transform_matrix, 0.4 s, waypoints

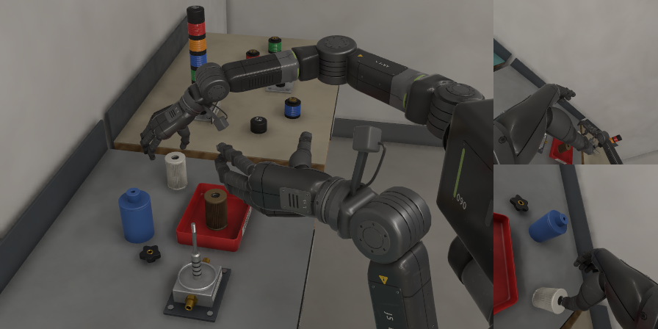R 605 -507 987, 12 -36 -93, 95 32 0, 68, tips 15 5 125, 21 88 125, 4 88 125, -12 89 122, -28 91 109. L 469 64 1342, 1 -100 -6, -100 -1 8, 96, tips 15 12 123, 21 -106 124, 4 -106 125, -13 -107 122, -28 -104 102. Camera 600 728 1775, -13 -81 -57, -99 16 -1
right matrix: -0.295 0.948 0.117 0.605 0.878 0.317 -0.358 -0.507 -0.376 -0.002 -0.926 0.987; gripper: 0.068; thumb: 0.015 0.005 0.125; index: 0.021 0.088 0.125; middle: 0.004 0.088 0.125; ring: -0.012 0.089 0.122; little: -0.028 0.091 0.109
left matrix: 0.083 -0.997 0.009 0.469 -0.058 -0.013 -0.998 0.064 0.995 0.082 -0.059 1.342; gripper: 0.096; thumb: 0.015 0.012 0.123; index: 0.021 -0.106 0.124; middle: 0.004 -0.106 0.125; ring: -0.013 -0.107 0.122; little: -0.028 -0.104 0.102

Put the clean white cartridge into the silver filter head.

right matrix: -0.295 0.948 0.117 0.590 0.879 0.317 -0.357 -0.544 -0.376 -0.003 -0.927 0.995; index: 0.021 0.089 0.125; ring: -0.013 0.088 0.122
left matrix: 0.083 -0.996 0.008 0.469 -0.058 -0.013 -0.998 0.063 0.995 0.083 -0.059 1.342
